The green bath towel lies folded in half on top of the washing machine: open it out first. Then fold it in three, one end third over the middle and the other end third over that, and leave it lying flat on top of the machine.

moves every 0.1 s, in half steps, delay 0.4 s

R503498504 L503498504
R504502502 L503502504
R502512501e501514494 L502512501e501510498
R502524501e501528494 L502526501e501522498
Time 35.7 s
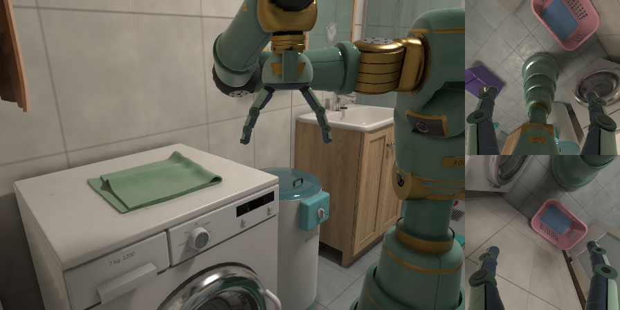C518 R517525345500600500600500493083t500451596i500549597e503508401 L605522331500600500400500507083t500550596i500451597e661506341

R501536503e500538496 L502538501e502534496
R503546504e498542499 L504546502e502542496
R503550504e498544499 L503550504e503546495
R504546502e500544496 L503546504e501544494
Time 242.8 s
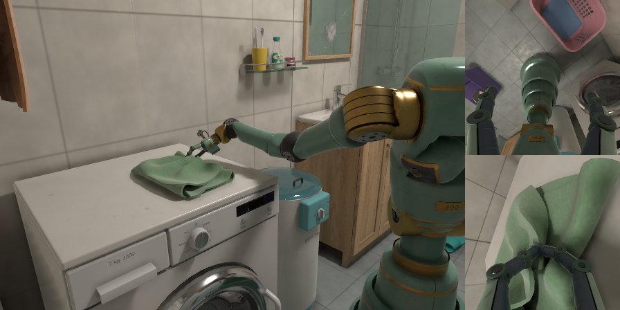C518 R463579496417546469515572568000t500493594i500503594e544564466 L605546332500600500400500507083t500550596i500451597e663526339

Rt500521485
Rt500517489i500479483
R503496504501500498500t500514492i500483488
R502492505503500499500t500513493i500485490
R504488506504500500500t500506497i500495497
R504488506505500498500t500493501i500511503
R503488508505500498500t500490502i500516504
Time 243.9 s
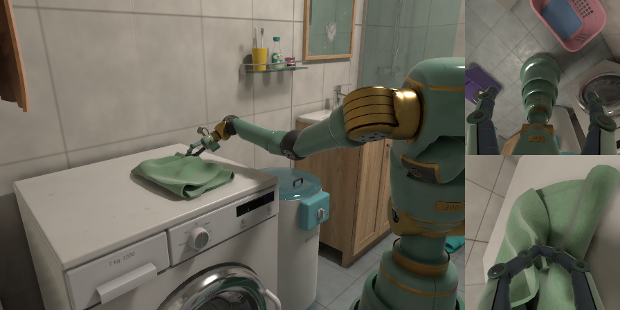C518 R463577497418549471516569570000t500492595i500503594e544563467 L605546332500600500400500507083t500550596i500451597e663526339

R502488510507500499500t500494500i500506500
R503490508505500498500t500497500
R504492506503502499500t500497500i500503500
R504494506503502499500
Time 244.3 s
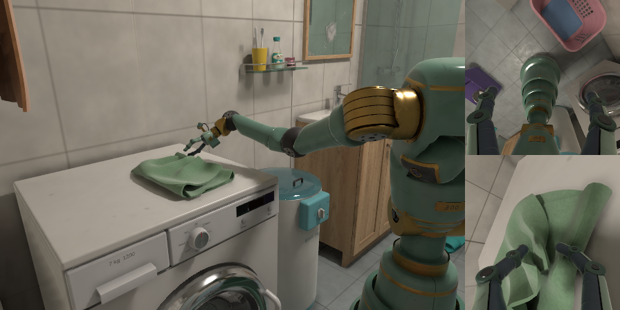C518 R463574499418551475517565574032t500478596i500521597e544561468 L605546332500600500400500507083t500550596i500451597e663526339

Rt500499500
R501496503
hold
hold
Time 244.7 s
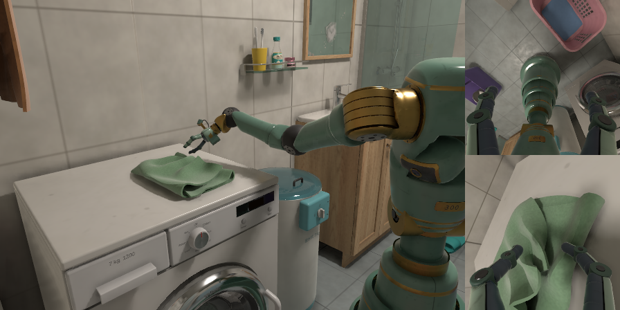C518 R463573500418553477519562576039t500475596i500524597e545560469 L605546332500600500400500507083t500550596i500451597e663526339

hold
R500498500503496499500t500501500
R498496499506492496500i500499500
R496496498510490494500t500506499i500492499
R495496497511488492500t500501500i500499500
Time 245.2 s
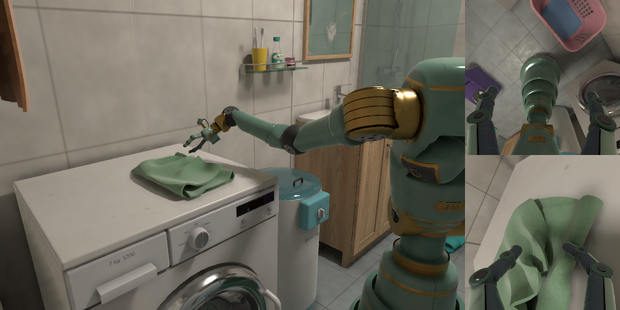C518 R463572501418553477519562576040t500474596i500525597e545559469 L605546332500600500400500507083t500550596i500451597e663526339

R493494497513486491500t500505499i500492499
R494496495514484489500t500501500i500499500
R495498496516484490500t500500501i500501500
R495498497516482490500t500500501i500502501
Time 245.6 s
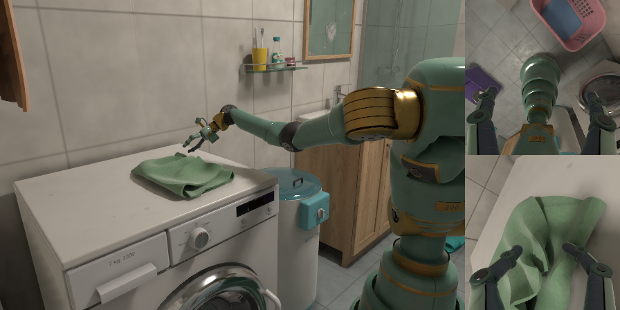C518 R462572500422557475516557581034t500477596i500522597e542556469 L605546332500600500400500507083t500550596i500451597e663526339

R495500497516484490500
R495502497516484490500i500499500
R495502497516484490500t500501500
R495502497516484490500t500502500
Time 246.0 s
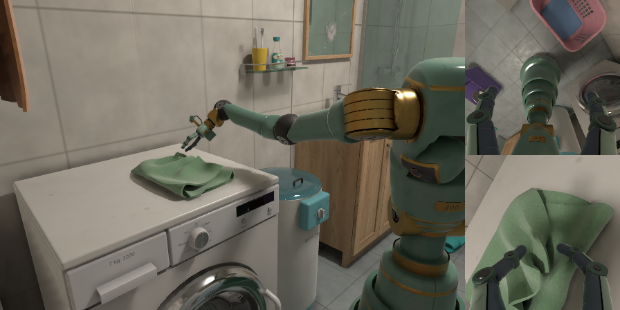C518 R461572499429565473510547588031t500478596i500520596e538550469 L605546332500600500400500507083t500550596i500451597e663526339

R496502498516486490500t500506498i500492498
R498502499516486490500t500501500i500499500
R498506499518486491500t500505499i500493499e465492476
R498512499516486490500t500500501i500500501e464488474 Le498500499
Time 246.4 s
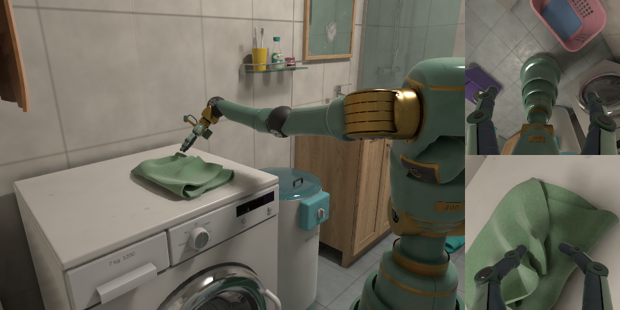C518 R459573498438574474502535594030t500479597i500520597e532544467 L605546332500600500400500507083t500550596i500451597e663526339

R499518497514488489500i500501500
R500518496512490493500i500502501
R501516498506494496500t500499500
R501516498
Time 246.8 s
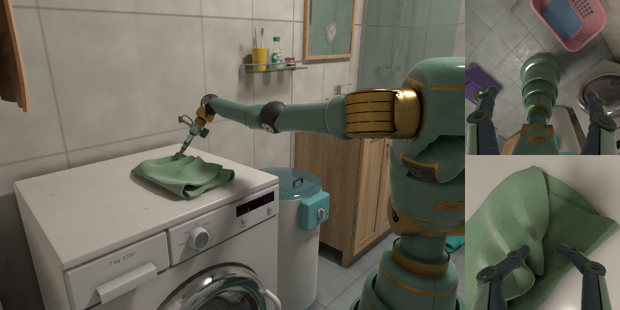C518 R458574497446581477494524597021t500483596i500516596e526541463 L605545332500600500400500507083t500550596i500451597e663525339

R499514497
R501514498
R503510499498500499500
R504506500
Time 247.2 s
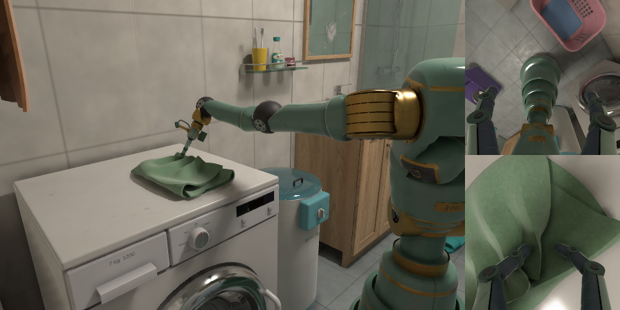C518 R458578497452585479489517598023t500483597i500517597e524541462 L605546332500600500400500507083t500550596i500451597e663526339

R503502499497500501500
hold
hold
hold
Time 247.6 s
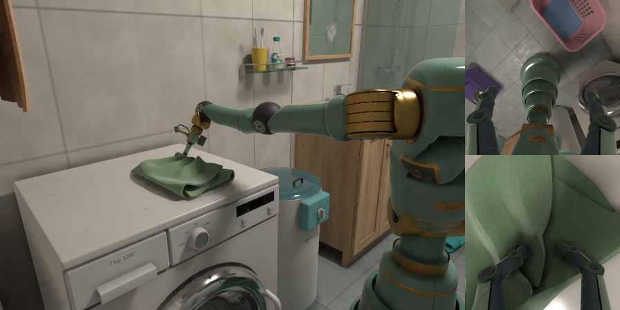C518 R458581496452585479489518598024t500482596i500517597e523541461 L605546332500600500400500507083t500550596i500451597e663526339

hold
R502502505497510507500
R505506504494518513500t500501500i500497500
R506506501495520515500t500506498i500491497
R506506496496518513500t500503500i500497500e536560504
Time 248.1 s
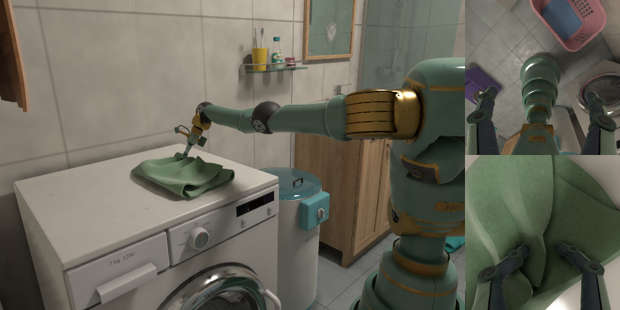C518 R458581496452585478489519598024t500482596i500517597e524542461 L605546332500600500400500507083t500550596i500451597e663526339

R504504495495512511500t500506498i500492497e528534507
R502502496492508507500t500502501i500500501e513514504
R502500496489504504500t500506498i500489496e504502502
R502498496488500501500t500514494i500479489e501494503
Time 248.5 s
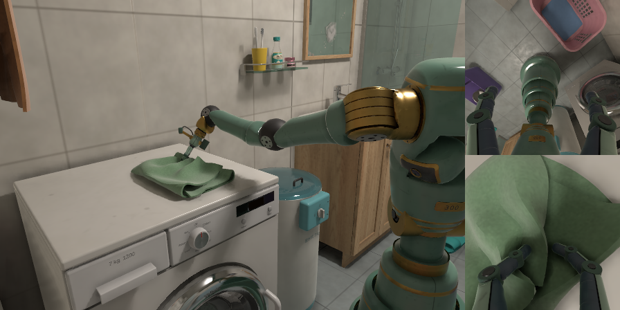C518 R458582496442579482499521598017t500485596i500513596e529554462 L605546332500600500400500507083t500550596i500451597e663526339

Rt500517491i500474484
Rt500514494i500482491
Rt500510496i500489495
Rt500508497i500493497
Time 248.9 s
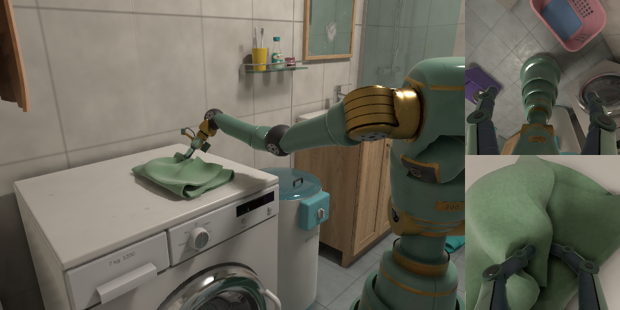C518 R458583494438576479502529596007t500489595i500507594e533558463 L605546332500600500400500507083t500550596i500451597e663526339

Rt500506498i500495498
hold
Rt500513494i500485492
Rt500521488i500476482
Ri500475482
Rt500523485i500474478
Rt500525483i500472476
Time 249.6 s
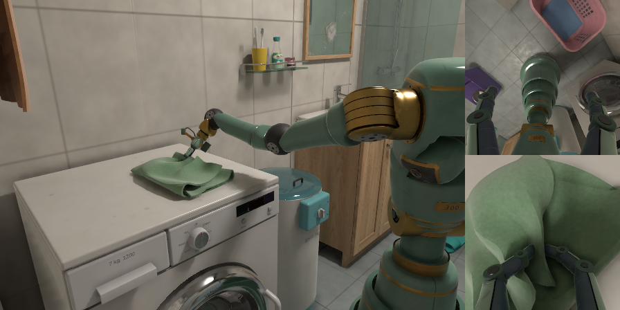C518 R459582494438575478502530596003t500490595i500504593e533557463 L605546332500600500400500507083t500550596i500451597e663526339

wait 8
R501500503
R500496504502502501500i500472476
R500492504504502502500
R502492505505502503500
R502488505505504503500
R500486504507504503500
R497486505507504503500
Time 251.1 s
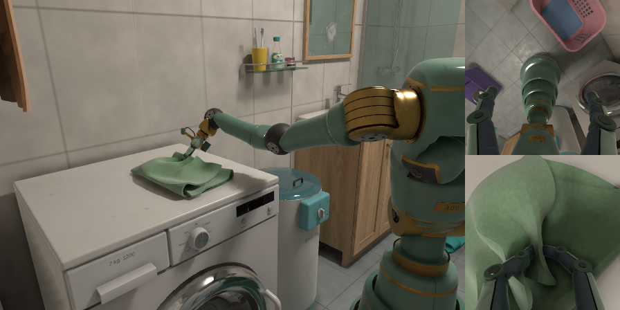C518 R458582494438575479503529596002t500490595i500503593e533557463 L605546332500600500400500507083t500550596i500451597e663526339

R499488506505504504500
R499488506505502504500i500472475
R501490507507504503500
R499490506507504503500
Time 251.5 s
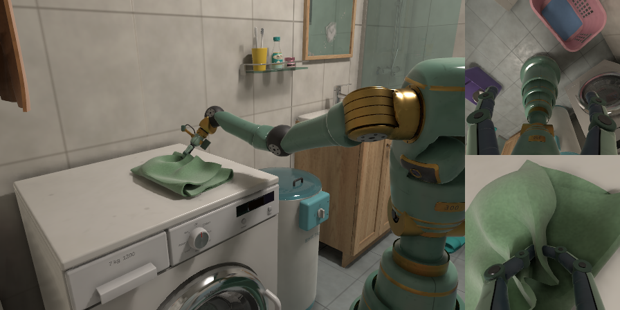C518 R458579495436575484504525597002t500490595i500503593e534559463 L605546332500600500400500507083t500550596i500451597e663526339

R499492506505504503500
R498490508505504503500
R497492510505504503500
R498492508505504503500
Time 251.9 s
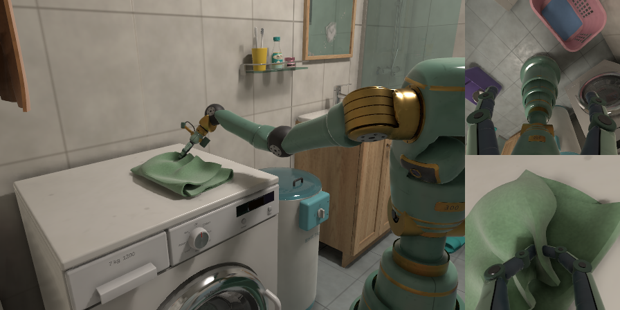C518 R458577496433574489507520598002t500490595i500503593e535560464 L605546332500600500400500507083t500550596i500451597e663526339

R498494508504504500500
R501496507504504502500
R500496504
R501498503
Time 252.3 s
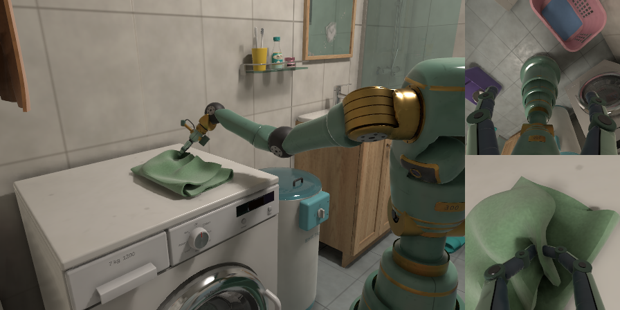C518 R457576498432573494509516598002t500490595i500503593e535559464 L605546332500600500400500507083t500550596i500451597e663526339

hold
hold
hold
R501498503503502499500
